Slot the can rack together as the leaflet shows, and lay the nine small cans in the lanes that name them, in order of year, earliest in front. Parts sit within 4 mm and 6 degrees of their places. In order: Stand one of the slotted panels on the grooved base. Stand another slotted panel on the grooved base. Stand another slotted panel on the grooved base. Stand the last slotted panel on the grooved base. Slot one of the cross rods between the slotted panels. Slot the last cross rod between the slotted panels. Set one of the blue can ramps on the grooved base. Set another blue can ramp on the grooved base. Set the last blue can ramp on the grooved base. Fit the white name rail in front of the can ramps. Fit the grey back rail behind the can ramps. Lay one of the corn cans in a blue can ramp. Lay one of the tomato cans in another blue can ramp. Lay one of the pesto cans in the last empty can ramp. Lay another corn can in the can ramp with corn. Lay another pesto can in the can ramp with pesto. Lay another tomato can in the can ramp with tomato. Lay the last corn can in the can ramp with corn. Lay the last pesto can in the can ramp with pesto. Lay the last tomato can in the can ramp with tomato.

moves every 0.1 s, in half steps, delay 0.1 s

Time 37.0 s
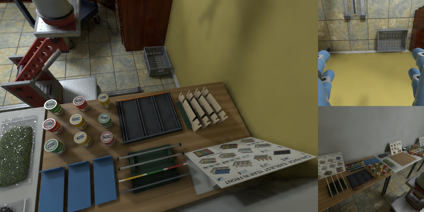C562 R510609535500600500477500597126t518426647i518574647m482574647r482426647e441502489

hold
B501500496
B505500486
B509500473
B514500459
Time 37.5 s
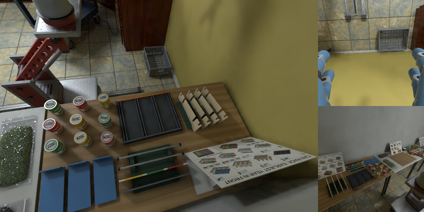C562 R516609529500600500481500598126t518426647i518574647m482574647r482426647e445502485

B518501447
B521502438
B523503432
B525504427
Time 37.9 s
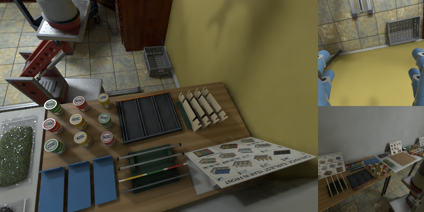C562 R537609497500600500499500600126t518426647i518574647m482574647r482426647e460502467

B526506425
B525507425
B522508429
B519508436
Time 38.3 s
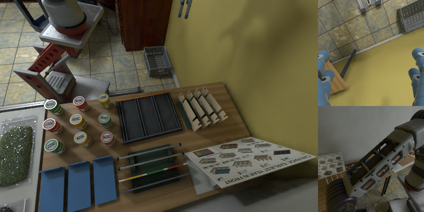C562 R554609461500600500519500598126t518426647i518574647m482574647r482426647e471502449

B517508445
B513507455
B509505468
B505503482
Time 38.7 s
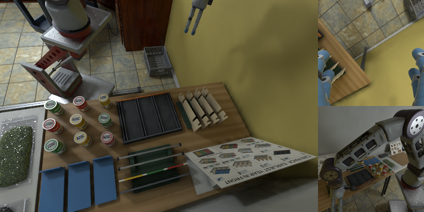C562 R562609429500600500535500594126t518426647i518574647m482574647r482426647e479502429

hold
hold
hold
hold
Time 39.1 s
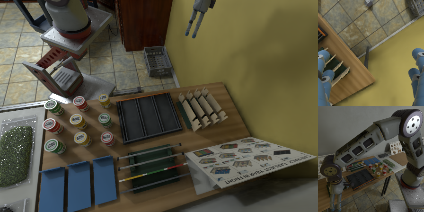C562 R562609428500600500536500593126t518426647i518574647m482574647r482426647e479502428

R502490470500508500500t500501500i500499500m500499500r500501500
R504480436500518500500t500504500i500496500m500496500r500504500
R507472410500524500500t500508500i500492500m500492500r500508500
R509470404500526500500t500510500i500490500m500490500r500510500
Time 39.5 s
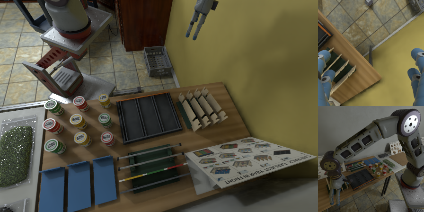C562 R563606416500600500546500589123t518431647i518569647m482569647r482431647e478502423

R508468398500528500500t500510500i500490500m500490500r500510500
R507468396500528500500t500508500i500490500m500490500r500510500
R507468396500528500500t500506500i500490500m500490500r500510500
R508468398498528501500t500505500i500489500m500489500r500511500
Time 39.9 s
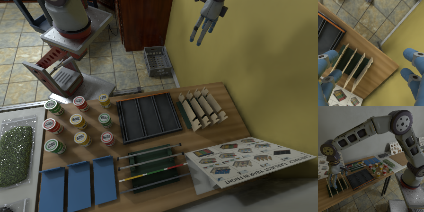C562 R565599394500600501563499578098t518442647i518556647m482556647r482444647e478503413

R509468402498528501500t500506500i500489500m500489500r500511500
R509468402500528500500t500507500i500489500m500489500r500511500
R508468400500528500500t500508500i500489500m500489500r500511500
R506470398498528501500t500508500i500489500m500489500r500511500
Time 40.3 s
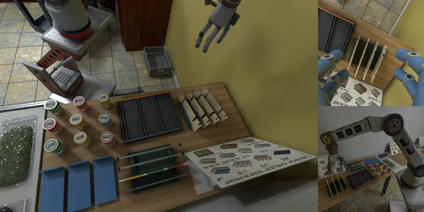C562 R567591372500600501578500562077t518450647i518543647m482543647r482457647e480507403

R504470399498528501500t500508500i500489500m500489500r500511500
R505468401500528500500t500508500i500488500m500488500r500512500
R506468400500528500500t500508500i500488500m500488500r500512500
R507468402498526501500t500509500i500488500m500488500r500512500
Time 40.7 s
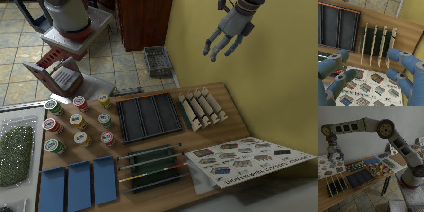C562 R568585353500600501588500547057t518459647i518532647m482532647r482468647e482513395

R505474415498524501500t500510500i500492500m500492500r500508500
R502480437499518498500t500511500i500494500m500494500r500506500
R502488464499510498500t500511500i500495500m500495500r500505500
Rt500511500
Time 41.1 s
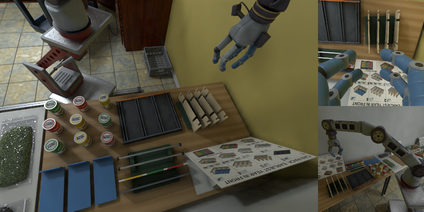C562 R569580336500600500595500532032t518473647i518521647m482521647r482479647e487526383

Rt500507497i500488496m500488496r500512496
Rt500502500i500499500m500499500r500501500
Rt500501500i500501500m500501500r500499500
R506504498t500501501i500505501m500505501r500495501
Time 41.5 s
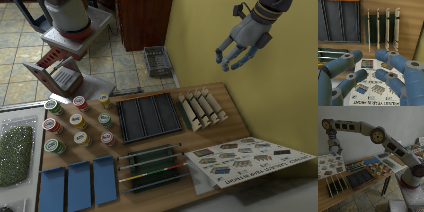C562 R569580336500600500595500532021t518479646i518516646m482516646r482484646e487526383

R509510495e511514495
R509520495e510506497
R505528496e504496501
R502536499e501492504
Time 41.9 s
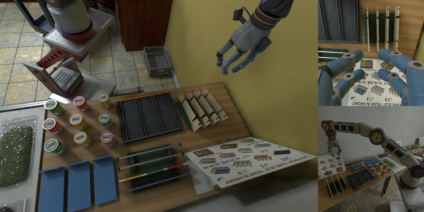C562 R571584335500600500595500532022t518481646i518519646m482519646r482481646e489527383

R500542500e501494504
R502552499e502502501
R500546500e502508501
R498542501e502510501
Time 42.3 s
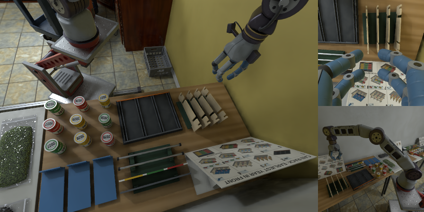C562 R571593335500600500595500532022t518481646i518519646m482519646r482481646e489527383

R498544501e504514501
R500544500e504518501
R500542500e504520501
R498542501e504522501
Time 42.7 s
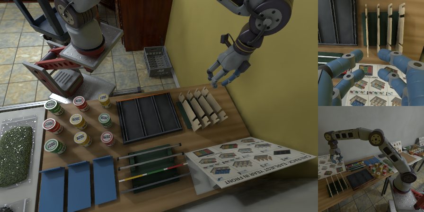C562 R571604335500600500595500532022t518481646i518519646m482519646r482481646e490531383

R498544501e504524501
R500546500e504526501
R500544500e504526501
R498542501e504526501
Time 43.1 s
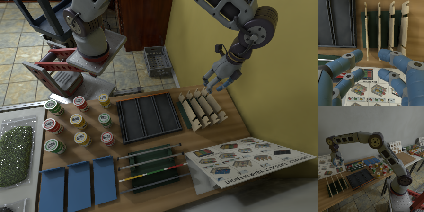C562 R571614335500600500595500532022t518481646i518519646m482519646r482481646e490536383

R498538501e502528501
R498540501e502530501
R498544501e504532499
R498544501e504532499
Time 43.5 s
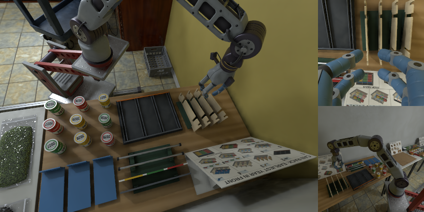C562 R570623336500600500595500532022t518481646i518519646m482519646r482481646e491542384

R500544500e504532499
R500542500e504532499
R498538501e502532499
R498540501e502534501
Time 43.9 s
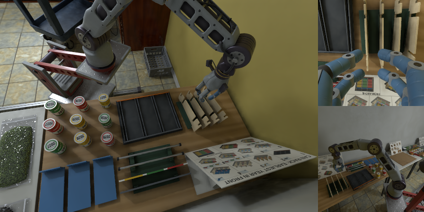C562 R570632336500600500595500532022t518481646i518519646m482519646r482481646e491549384

R498544501e502536499
R498542501e502536499
R498542501e502536499
R500542500e502538499
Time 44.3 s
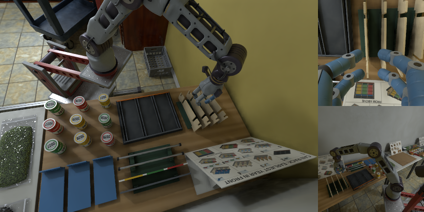C562 R570641336500600500595500532022t518481646i518519646m482519646r482481646e491557384

R500544500e502540499
R498542501e502540499
R498534501e501538502
R500524500e501532502
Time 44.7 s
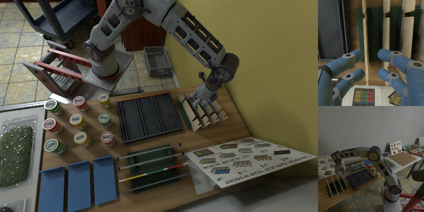C562 R570650336500600500595500532022t518481646i518519646m482519646r482481646e491565384

R500516500e500520500
R501508502
hold
R500502500
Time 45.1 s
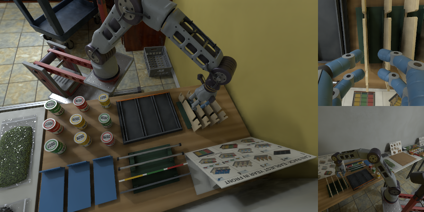C562 R570652336500600500595500532022t518481646i518519646m482519646r482481646e491568384

hold
hold
R494522495
R489546491501500502500t500501500i500499500m500499500r500501500
R487560491i500499500m500499500
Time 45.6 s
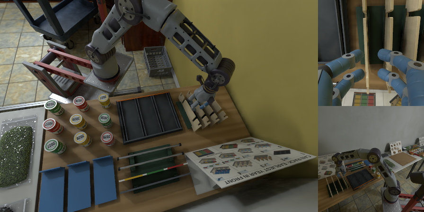C562 R568656335500600500595500532022t518481646i518519646m482519646r482481646e492568383

R489562497500498500500t500507498i500490497m500490497r500510497
R494556500t500501500i500499500m500499500r500501500
R498546501t500501500i500499500m500499500r500501500
R500526500t500508497i500489496m500489496r500511496
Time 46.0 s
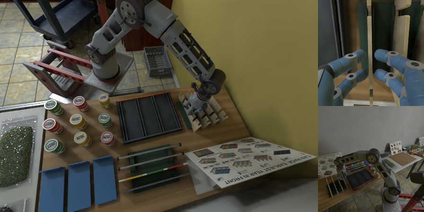C562 R567668334500600500594500533015t518484646i518515646m482515646r482485646e493570381

R498510501t500500501i500501501m500501501r500499501
Rt500502499i500496499m500496499r500504499
Rt500508497i500488495m500488495r500512495
Rt500521490i500472485m500472485r500528485
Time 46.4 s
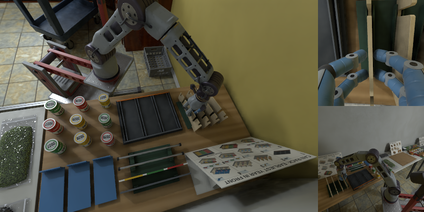C562 R567669334500600500594500533004t518489644i518509644m482509644r482490644e494570381

R501502498t500523488i500469480m500468480r500532480
Rm500470481
hold
R500498500
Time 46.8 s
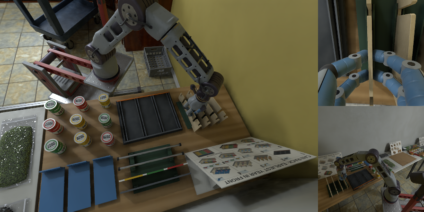C562 R567670334500600500594500533000t518492644i518507643m482507643r482492644e494571381

hold
R499500498
hold
hold
R500496500
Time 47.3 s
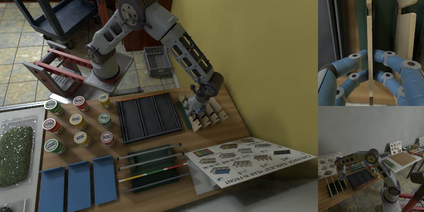C562 R567670334500600500594500533000t518492644i518507643m482507643r482492644e494571381

R500478500
R498462501
R499456502
R501460502
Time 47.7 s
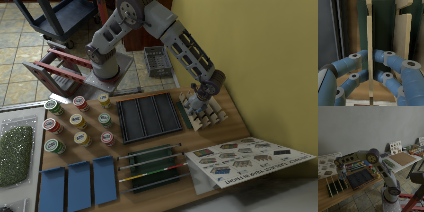C562 R567664334500600500594500533000t518492644i518507643m482507643r482492644e492569382

R501476502
hold
R500500500
hold
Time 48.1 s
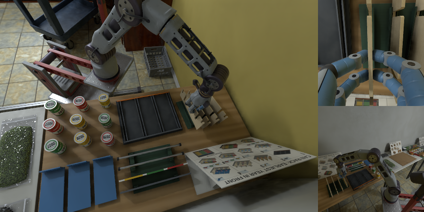C562 R567660334500600500594500533000t518492644i518507643m482507643r482492644e491568383

R496500499
R471498494
R443496490500502500500
R419494486
R406494486502502501500
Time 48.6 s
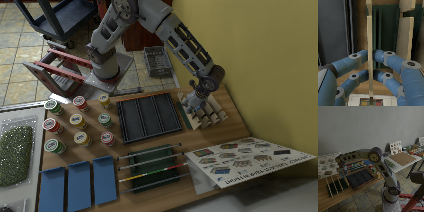C562 R558660333500600500595500532000t518492644i518507643m482507643r482492644e484564384

R399492483502502501500
R400494485502502501500
R402494485501502502500
R404496484501502502500
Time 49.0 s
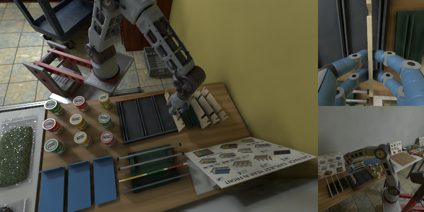C562 R540658330500600502595500531000t518492644i518507643m482507643r482492644e474559386

R402496485502502501500
R401496483502502501500
R401498483501502502500
R402500485501502502500
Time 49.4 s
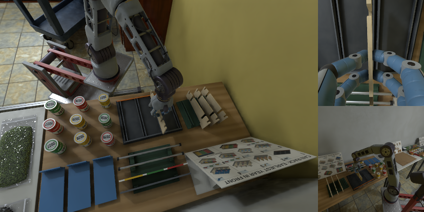C562 R516658326500600503596500529000t518492644i518507643m482507643r482492644e460553389

R402502485501502502500
R402506485501502502500
R404514484501502502500
R410522484501502502500
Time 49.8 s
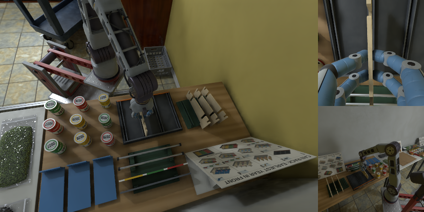C562 R494659322499600503596500528000t518492644i518507643m482507643r482492644e452551392

R423522487501502502500
R441516490501502502500
R465508495
hold
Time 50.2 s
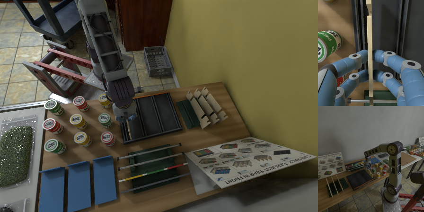C562 R480663320499600504596500527000t518492644i518507643m482507643r482492644e449551391

hold
hold
R496492501
R490488503501498502500
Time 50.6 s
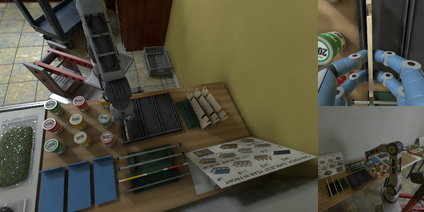C562 R479663320498600504596501526000t518492644i518507643m482507643r482492644e448551392

R487496506
R486508508
R490508507
hold
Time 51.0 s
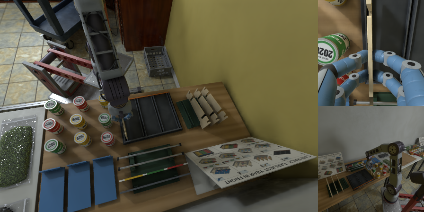C562 R476663321498600504596501527000t518492644i518507643m482507643r482492644e447550393

hold
hold
R499504498
R499510496
R499516496
